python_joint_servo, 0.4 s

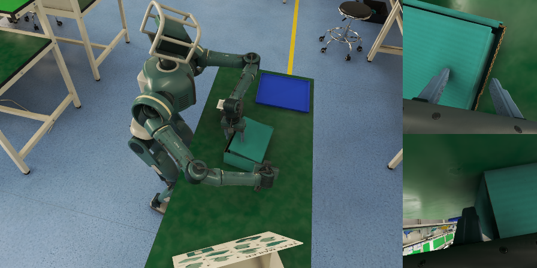R joints 69 29 -79 55 -49 68 -87, 568 -83 47, -8 82 -57, -100 -10 0, 0. L joints 95 12 -98 108 80 -83 6, 390 -27 104, 20 -1 -98, -98 3 -20, 67. Torso joints 330. Base. Camera 538 -976 1215, -21 62 -76, 93 36 3
right.servo_j([1.197, 0.510, -1.385, 0.965, -0.855, 1.178, -1.523])
right.gripper.move(0.000)
left.servo_j([1.650, 0.205, -1.703, 1.882, 1.404, -1.454, 0.098])
left.gripper.move(0.067)
torso.move(0.330)
base.move(0.000, 0.000, 0.000)

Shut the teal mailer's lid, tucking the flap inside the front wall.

right.servo_j([1.196, 0.508, -1.385, 0.961, -0.854, 1.179, -1.526])
left.servo_j([1.588, 0.197, -1.689, 1.771, 1.561, -1.455, -0.025])
torso.move(0.331)
